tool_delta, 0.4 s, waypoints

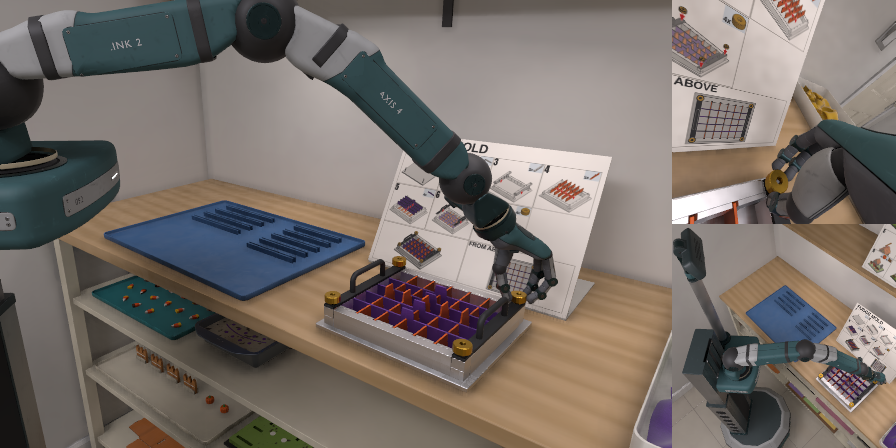R 303 395 795, 0 100 7, 100 -1 5, 22, tips 11 28 123, 24 66 125, 4 65 124. Base. Camera 1309, 0 33 95, 100 0 0

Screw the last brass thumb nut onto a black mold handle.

R501501500495463449497t505506500i499498500m502500501 B500500500
